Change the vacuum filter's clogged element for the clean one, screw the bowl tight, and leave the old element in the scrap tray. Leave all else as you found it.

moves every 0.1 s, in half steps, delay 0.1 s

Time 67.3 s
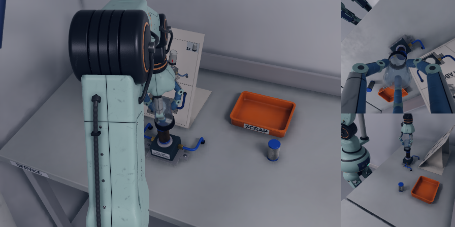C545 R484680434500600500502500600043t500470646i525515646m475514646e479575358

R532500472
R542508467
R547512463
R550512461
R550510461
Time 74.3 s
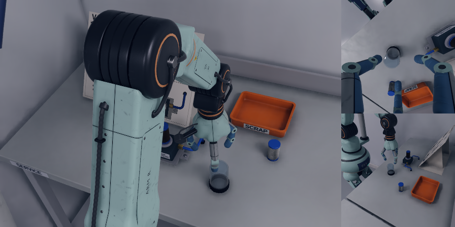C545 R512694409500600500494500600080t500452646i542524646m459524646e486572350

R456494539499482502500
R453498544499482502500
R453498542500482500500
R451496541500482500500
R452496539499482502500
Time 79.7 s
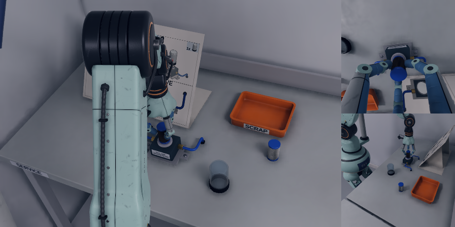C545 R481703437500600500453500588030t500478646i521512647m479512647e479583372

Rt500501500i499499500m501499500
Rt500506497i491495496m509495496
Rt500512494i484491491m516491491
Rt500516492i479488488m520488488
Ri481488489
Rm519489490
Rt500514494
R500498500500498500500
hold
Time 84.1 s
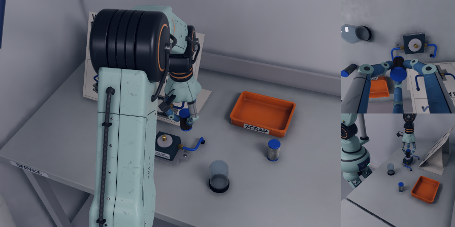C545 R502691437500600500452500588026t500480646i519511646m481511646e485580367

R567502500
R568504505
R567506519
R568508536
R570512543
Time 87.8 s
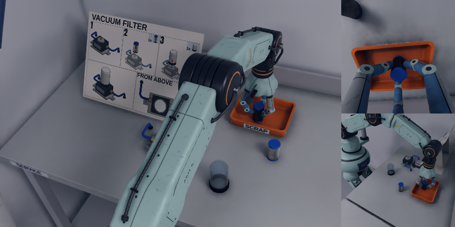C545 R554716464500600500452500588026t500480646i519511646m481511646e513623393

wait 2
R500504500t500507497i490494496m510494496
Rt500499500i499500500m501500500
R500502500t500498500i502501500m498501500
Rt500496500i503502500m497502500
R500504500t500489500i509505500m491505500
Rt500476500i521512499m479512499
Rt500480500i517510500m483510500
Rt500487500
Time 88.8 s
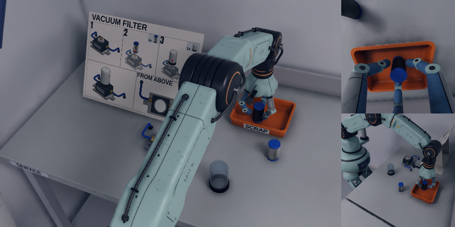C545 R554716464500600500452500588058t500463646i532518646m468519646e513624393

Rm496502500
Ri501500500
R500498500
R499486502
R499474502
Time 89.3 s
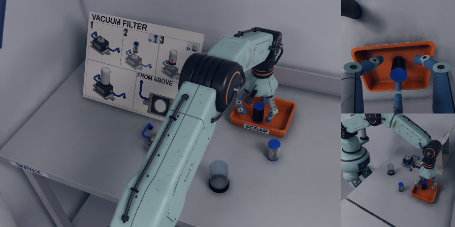C545 R554715464500600500452500588074t500455646i539522646m461523646e513623393

R500470500
R498470499
R500472500
R501474496
R501476484
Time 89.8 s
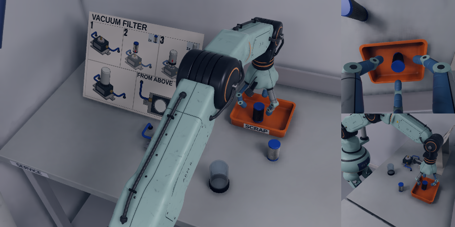C545 R554707463500600500452500588074t500455646i539522646m461523646e513619391

R503480471
R504484468
R508484467
R509492457
R511500445
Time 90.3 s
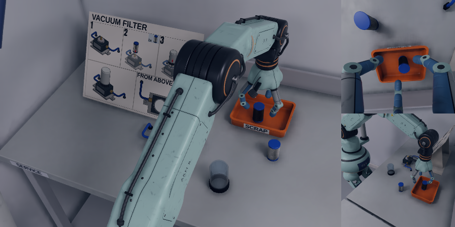C545 R555703454500600500452500588074t500455646i539522646m461523646e512609385

R508502440
R506502441
R504500440
R506498441
R506500441
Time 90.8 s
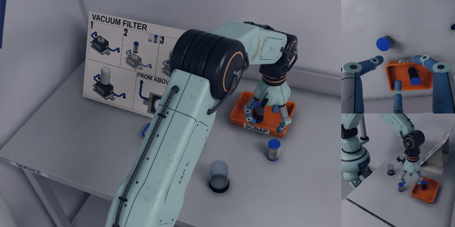C545 R557703438500600500452500588074t500455646i539522646m461523646e512599376

R505502445
R503506457
R502510473
R504512482
R503512484
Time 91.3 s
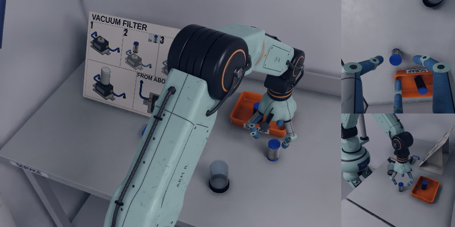C545 R558705428500600500452500588074t500455646i539522646m461523646e512594372

R502508488
hold
hold
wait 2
R500512500
R500522500
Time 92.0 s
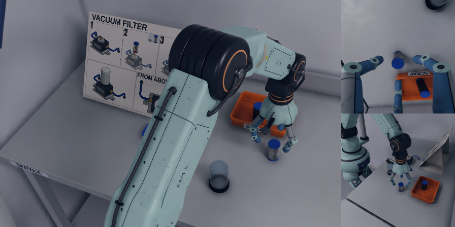C545 R558706426500600500452500588074t500455646i539522646m461523646e512595372

R500526500
R500524500
R500524500
R503524499
R503524499
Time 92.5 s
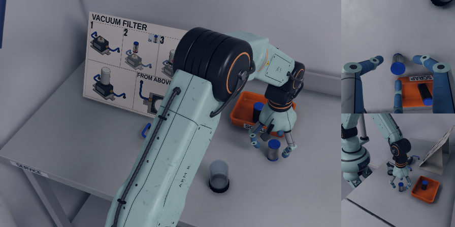C545 R558713426500600500452500588074t500455646i539522646m461523646e514598374

R501522498
R499514497
hold
R500500500
hold
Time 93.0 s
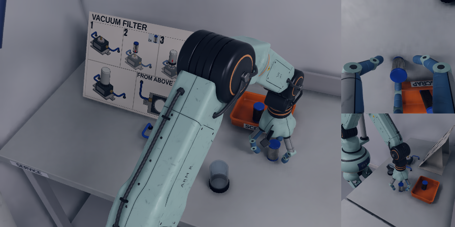C545 R558717426500600500452500588074t500455646i539522646m461523646e515599375

hold
Rt500505500i496498500m504498500
hold
Ri496498500
Rt500504500i496498500m504498500
Rt500504500i496498500m504498500
Rt500504500i496498500m504498500
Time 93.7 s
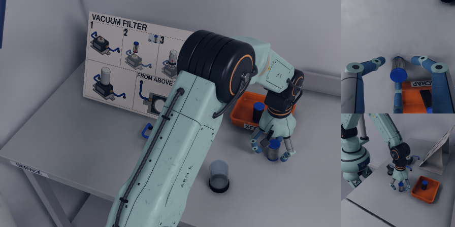C545 R558717426500600500452500588063t500461646i535520646m465520646e515599375

Rt500504500i496498500m504498500
Rt500504500i496498500m504498500
Rt500504500i496498500m504498500
Rt500504500i496498500m503497500
Rt500504500i496498500m503498500
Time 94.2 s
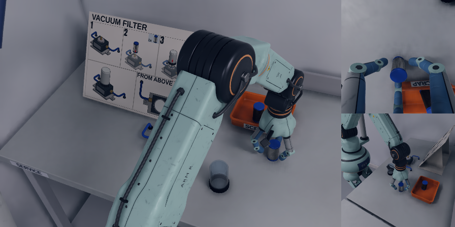C545 R558717426500600500452500588051t500467646i529517646m471517646e515599375

Rt500504500i496498500m503498500
Rt500504500i496498500m504498500
Rt500504500i496498500
Rt500504500i496498500m503498500
Rt500504500i496498500m503498500
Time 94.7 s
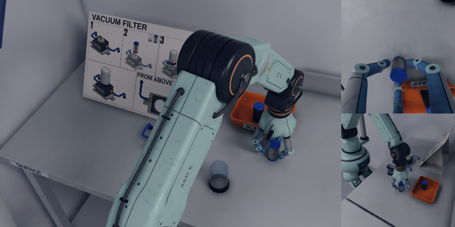C545 R558717426500600500452500588039t500473646i524514646m475514646e515599375

Rt500504500i497498500m503498500
Rt500504500i497498500m503498500
Rt500504500i497498500m503498500
Rt500504500i496498500m504498500
Rt500502499i497498499m503498499
Rt500508497i489494495m511494495
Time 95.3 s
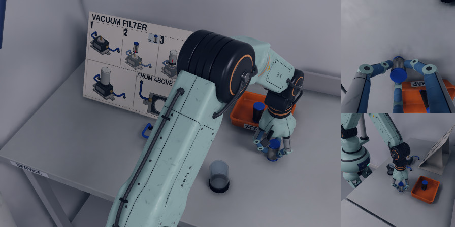C545 R559717426500600500452500588030t500479647i520512647m479512647e515599375

Rt500513493i482489490m518490490
Rt500515493i481489489m520489489
hold
R500496500
R500486500i482489490
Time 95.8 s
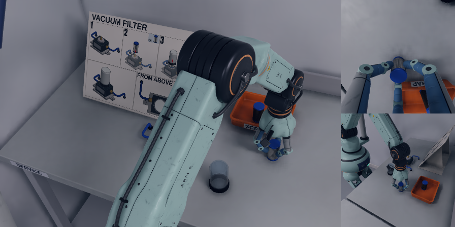C545 R558717426500600500452500588027t500480646i518511646m480511646e515599374

R499480502
R500480500
R497476501
R495470503
R493466502
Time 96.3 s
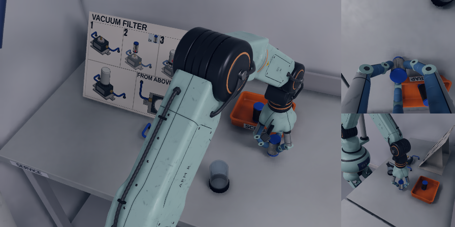C545 R558710426500600500452500588027t500480646i518511646m480511646e513596373

R494466500
R493466502
R491464501
R478466504
R456470507
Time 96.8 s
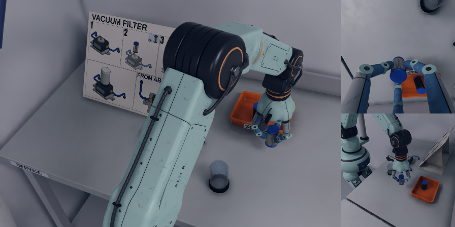C545 R555701426500600500452500588027t500480646i518511646m480511646e509591370

R443474509
R438476510
R438474512
R438472510
R432480510
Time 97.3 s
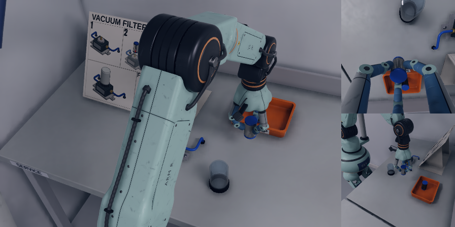C545 R538694429501600500452501588027t500480646i518511646m480511646e500584367

R422490509
R415500509
R413504510
R417502512
R421500511
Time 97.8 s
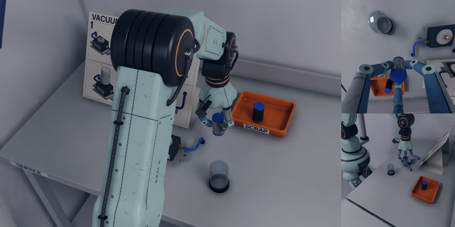C545 R516693432501600500452501588026t500480646i518511646m480511646e490581365

R421500511
R417502512
R415502511
R413500508
R425500506
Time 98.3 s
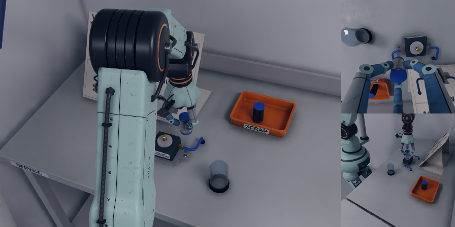C545 R493693435501600500452501588026t500480646i518511646m480511646e482579366

R446504506
R458508508
R460510506
R469510505
R489512503
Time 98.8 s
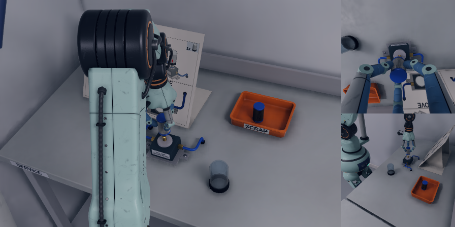C545 R480695437500600500452501588026t500480646i518511646m480511646e478580368

R502512501i483488490m519491490
R504514499
R503512499
hold
hold
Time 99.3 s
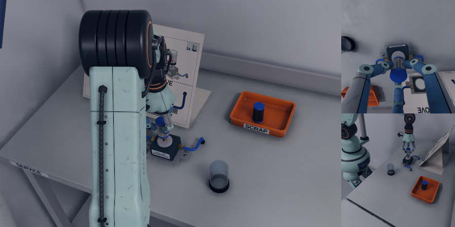C545 R481698437500600500452500588026t500480646i519510646m481511645e478581369

hold
Ri482489490m518490491
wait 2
R500502500
R500504500
R502504501
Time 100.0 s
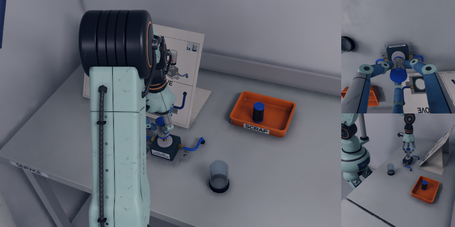C545 R481698437500600500452500588026t500480646i519510646m481511645e478581369

R502504501
R500504500
R500506500
R500506500
R500506500
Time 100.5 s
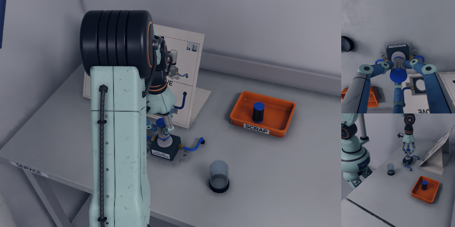C545 R481700437500600500452500588026t500480646i519510646m481511645e478582370

R500506500
R500506500
R500506500
R500506500t500514493i481490490m517490491
R500504500
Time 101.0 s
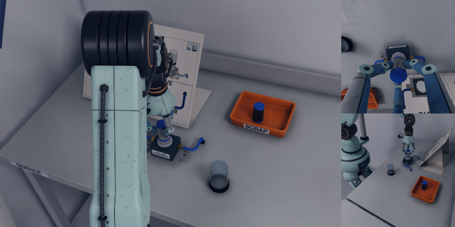C545 R481701437500600500452500588026t500480646i518511646m480511645e479582371

R500502500
hold
hold
R500502500
R500504500
R500506500
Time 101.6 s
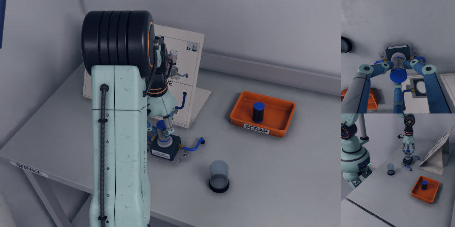C545 R481702437500600500452500588026t500480645i518511646m480511645e479583372

R501506498
R501506498
R502506501
hold
hold
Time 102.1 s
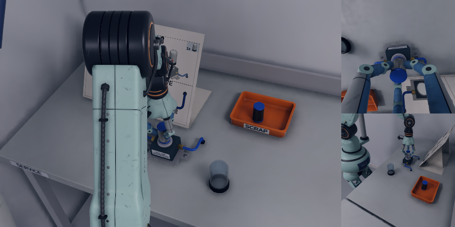C545 R481704437500600500452500588026t500480645i518511646m480511645e479583372

R500500500
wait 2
R500502500i482488490m518491492
R500506500
R502506501
R502506501
R502508501
hold
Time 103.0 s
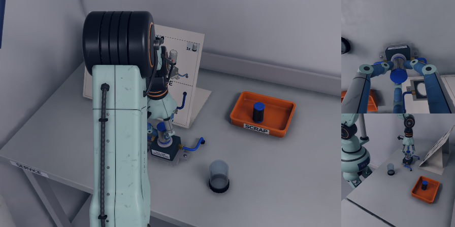C545 R481704437500600500452500588028t500480645i519512646m480512646e479583373

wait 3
R502504501t500507497i491494495m510495496
R502502501t500499500i499500500m501500500
R502502501t500498500i502501500m498501500
Rt500496500i503502500m496502500
Rt500489500i509505500m490505500
Rt500476501i522512500m479512501
Rt500477501m482510501
Ri514508500
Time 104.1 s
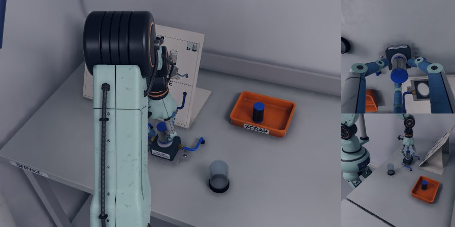C545 R481704437500600500452500588067t500459646i536521646m463521647e479583373

Rm495503500
Ri501501500
R500496500
R500484500
R499470502
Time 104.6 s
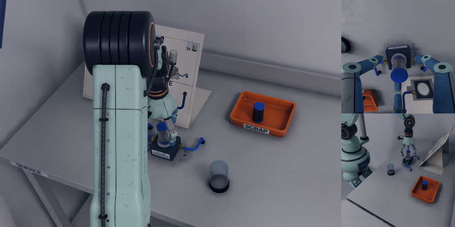C545 R481703437500600500452500588079t500453646i541524646m459524647e479583372

R499464502
R498466499
R498466499
R498468499
R500480500
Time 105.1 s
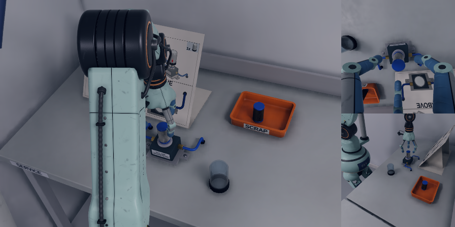C545 R481693437500600500452500588079t500453646i541524646m459524647e478579367

hold
hold
hold
hold
R510498488500488500500
R522496478500474500500
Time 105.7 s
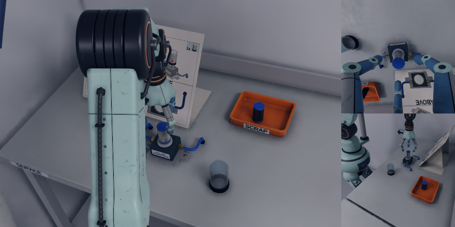C545 R481692437500600500451500587079t500453646i541524646m459524647e478579366

R529494475500468500500
R531496476500468500500
R534502473500466500500
R537506468500466500500
R541504465500464500500
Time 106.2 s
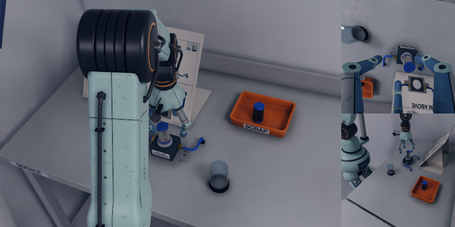C545 R489692430500600500427500568079t500453646i541524646m459524647e481576361

R542504465500464500500
R542504467498466499500
R540506466499466497500
R538506466501464498500
R539506462500464500500
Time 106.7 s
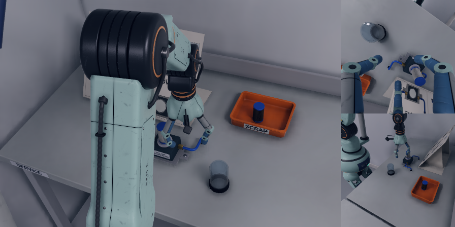C545 R501693420500600500408500540079t500453646i541524646m459524647e484574356

R541508463500464500500
R542508465500464500500
R543506463499466497500
R541504463499466497500
R532512470500464500500
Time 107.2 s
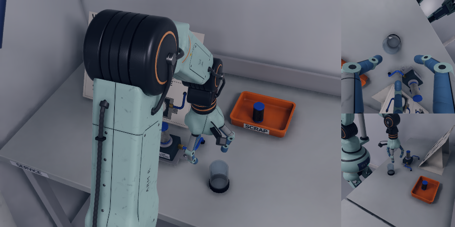C545 R512695410500600500400500507079t500453646i541524646m459524647e487573351

R522522482500466500500
R519530485499466497500
R517530486499468497500
R509518490500480500500
hold
